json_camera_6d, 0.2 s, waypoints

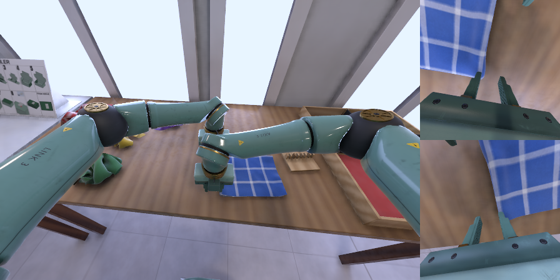R 12 165 488, 0 68 73, 100 2 -2, 37. L 15 63 590, 0 73 68, -100 -1 1, 38. Base. Head 5 45. Camera 494, 0 -71 -71
{"right": {"position": [0.012, 0.165, 0.488], "rotation": [0.022, -0.733, 0.680, 1.000, 0.015, -0.016], "gripper": 0.037}, "left": {"position": [0.015, 0.063, 0.590], "rotation": [-0.018, 0.681, -0.732, -1.000, -0.011, 0.014], "gripper": 0.038}, "base": [0.000, 0.000, 0.000], "head": [0.086, 0.787]}

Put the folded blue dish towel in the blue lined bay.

{"right": {"position": [0.023, 0.156, 0.478], "rotation": [0.022, -0.733, 0.679, 1.000, 0.016, -0.015], "gripper": 0.037}, "left": {"position": [0.022, 0.053, 0.579], "rotation": [-0.017, 0.682, -0.731, -1.000, -0.012, 0.012], "gripper": 0.038}, "base": [0.000, 0.000, 0.000], "head": [0.087, 0.788]}
